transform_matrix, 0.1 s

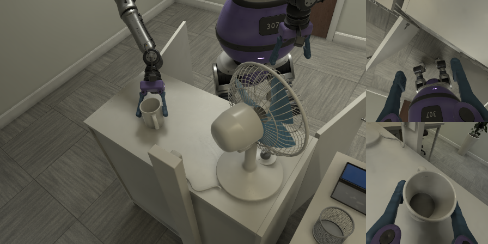R 477 -552 858, 83 -18 -53, -21 -98 0, 87. L 492 -62 1017, 0 0 -100, 0 -100 0, 100. Camera 1214 -428 1617, -66 -1 -75, 12 98 -13
right matrix: 0.519 -0.214 0.827 0.477 -0.116 -0.977 -0.179 -0.552 0.847 -0.003 -0.532 0.858; gripper: 0.087
left matrix: 1.000 0.002 0.000 0.492 0.002 -1.000 0.000 -0.062 0.000 0.000 -1.000 1.017; gripper: 0.100

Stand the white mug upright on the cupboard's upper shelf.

right matrix: 0.519 -0.214 0.828 0.477 -0.116 -0.977 -0.179 -0.552 0.847 -0.003 -0.532 0.860; gripper: 0.062
left matrix: 1.000 0.002 0.000 0.492 0.002 -1.000 0.000 -0.063 0.000 0.000 -1.000 1.017
